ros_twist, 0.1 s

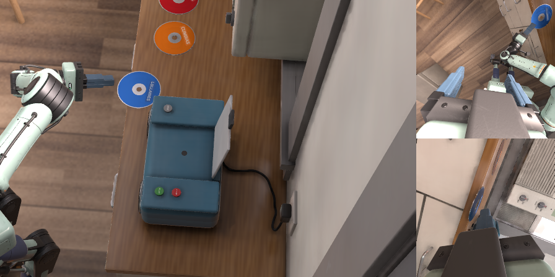R 465 29 762, 85 -48 -22, 41 33 85, 0. L 300 267 1112, 0 0 -100, 0 -100 0, 94. Camera -53 -866 2348, 34 33 -88, 75 -66 4

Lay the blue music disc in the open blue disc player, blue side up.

right_twist: {linear: {x: -0.004, y: 0.002, z: -0.057}, angular: {x: 0.34, y: -0.57, z: -0.28}}
right_gripper: {position: 0.000}
left_twist: {linear: {x: 0.000, y: 0.000, z: 0.000}, angular: {x: 0.00, y: 0.00, z: 0.00}}
left_gripper: {position: 0.094}
